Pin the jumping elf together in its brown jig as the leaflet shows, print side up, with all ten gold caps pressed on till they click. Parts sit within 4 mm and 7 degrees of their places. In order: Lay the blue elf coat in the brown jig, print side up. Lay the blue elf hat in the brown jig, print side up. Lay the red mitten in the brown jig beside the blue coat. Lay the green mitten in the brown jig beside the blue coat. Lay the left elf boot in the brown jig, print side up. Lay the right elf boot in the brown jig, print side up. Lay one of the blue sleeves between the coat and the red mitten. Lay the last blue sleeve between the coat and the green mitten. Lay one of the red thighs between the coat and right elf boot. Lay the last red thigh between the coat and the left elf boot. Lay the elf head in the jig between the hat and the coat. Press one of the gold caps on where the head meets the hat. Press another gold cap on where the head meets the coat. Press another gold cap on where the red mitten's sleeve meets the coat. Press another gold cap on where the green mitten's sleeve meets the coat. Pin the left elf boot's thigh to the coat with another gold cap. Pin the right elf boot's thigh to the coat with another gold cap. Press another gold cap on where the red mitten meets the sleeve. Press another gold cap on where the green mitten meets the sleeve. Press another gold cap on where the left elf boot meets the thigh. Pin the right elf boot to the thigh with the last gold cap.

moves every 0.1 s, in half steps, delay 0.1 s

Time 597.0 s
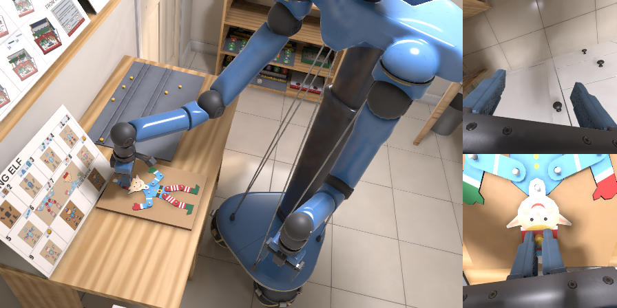C547 R450772455500600500496500400013e515716502 L576773386498600498577500437094e625741445

hold
hold
R500504500500500500515
R500504500500500500512
hold
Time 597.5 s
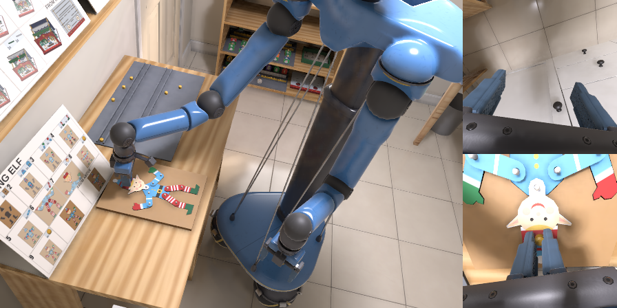C547 R450772455500600500496500400013e515716502 L576773385498600498578500437094e625741445

hold
hold
hold
hold
hold
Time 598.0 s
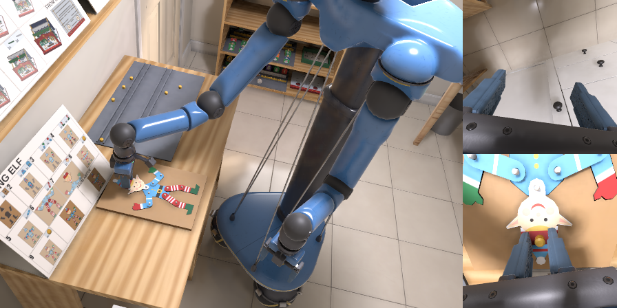C547 R450773455500600500496500400025e515716502 L576773385498600498578500437094e625741445

hold
R500494500
R500488500
R501480502
R501476502
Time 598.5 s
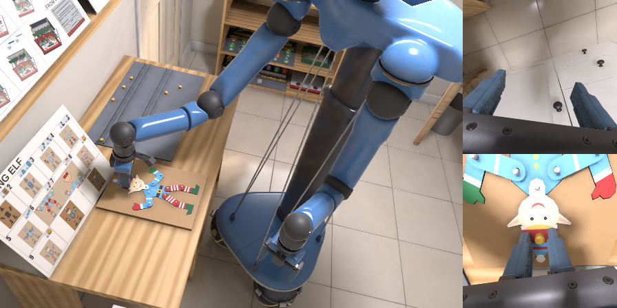C547 R450770455500600500496500400025e515716502 L576773385498600498578500437094e625741445

R500470500
R500468500
R500480500
hold
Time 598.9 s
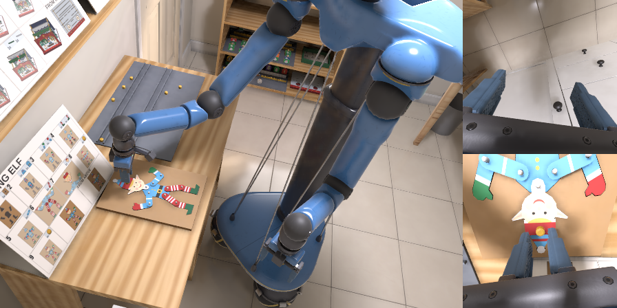C547 R450765455500600500496500400025e515716502 L576773385498600498578500437094e625741445

hold
R497498512
R493496529
R488496553
